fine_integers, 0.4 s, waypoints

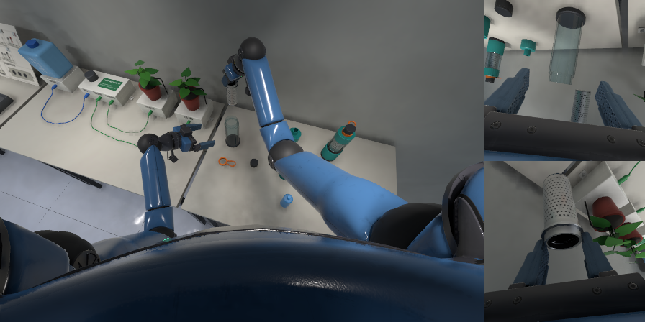R 730 -7 301, 48 29 -83, -52 85 0, 48. L 558 115 176, 46 -73 -50, 85 53 0, 94. Base. Camera 93 -4 850, 44 -3 -90, -7 -100 0
73043,-661,30132,-6982,24593,2123,4771,55829,11522,17609,10397,18870,-6034,9400,0,0,0

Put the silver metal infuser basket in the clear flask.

63016,558,29787,-7000,24623,2129,3808,55810,11519,17622,10397,18871,-6029,9400,-4,1,2
